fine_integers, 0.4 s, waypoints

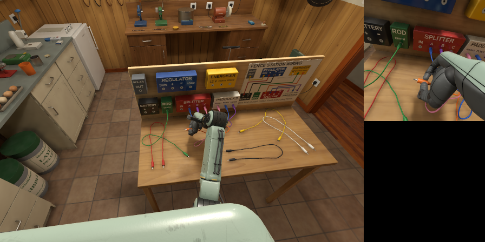R 150 624 98, -41 1 -91, 26 96 -10, 0, tips 23 41 128, 25 67 131, 8 54 76, -14 52 68. Base. Head 83 48. Camera 40 79 791, 8 66 -74, 99 -12 0
14989,62365,9769,-3829,-26923,627,0,2274,4136,12825,2464,6660,13051,805,5388,7568,-1358,5150,6764,0,0,0,14516,8385

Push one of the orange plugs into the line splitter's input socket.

14562,66098,10658,-7167,-26183,1017,0,2350,4752,12564,2580,6049,12731,803,5391,7560,-1356,5154,6805,0,0,0,14513,8385
